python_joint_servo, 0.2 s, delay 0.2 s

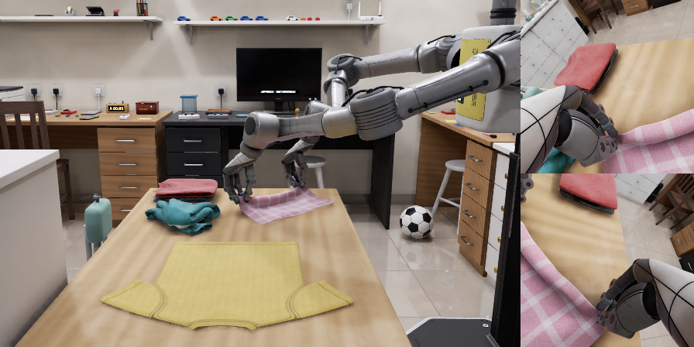R joints 73 45 -95 111 53 -77 123, 599 -121 798, -23 14 -96, 82 -50 -27, 0, tips 18 46 133, 26 60 136, 7 61 136, -11 54 131. L joints 67 28 -73 69 64 -52 22, 768 51 800, -13 9 -99, -80 59 15, 0, tips 18 -46 132, 25 -61 135, 6 -60 135, -11 -57 131. Torso joints 704. Base. Camera 679 1485 1222, 3 -97 -24, -100 -3 0
right.servo_j([1.269, 0.778, -1.663, 1.943, 0.917, -1.346, 2.146])
right.gripper.move(0.000)
right.move_thumb(0.018, 0.046, 0.133)
right.move_index(0.026, 0.060, 0.136)
right.move_middle(0.007, 0.061, 0.136)
right.move_ring(-0.011, 0.054, 0.131)
left.servo_j([1.166, 0.488, -1.273, 1.212, 1.120, -0.908, 0.382])
left.gripper.move(0.000)
left.move_thumb(0.018, -0.046, 0.132)
left.move_index(0.025, -0.061, 0.135)
left.move_middle(0.006, -0.060, 0.135)
left.move_ring(-0.011, -0.057, 0.131)
torso.move(0.704)
base.move(0.000, 0.000, 0.000)

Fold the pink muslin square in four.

right.servo_j([1.257, 0.793, -1.651, 1.850, 1.016, -1.248, 2.025])
right.move_thumb(0.019, 0.057, 0.129)
right.move_index(0.024, 0.051, 0.133)
right.move_middle(0.006, 0.055, 0.134)
left.servo_j([1.202, 0.378, -1.282, 1.018, 1.191, -0.913, 0.283])
left.move_thumb(0.018, -0.054, 0.129)
left.move_index(0.024, -0.054, 0.132)
left.move_middle(0.007, -0.057, 0.133)
torso.move(0.706)
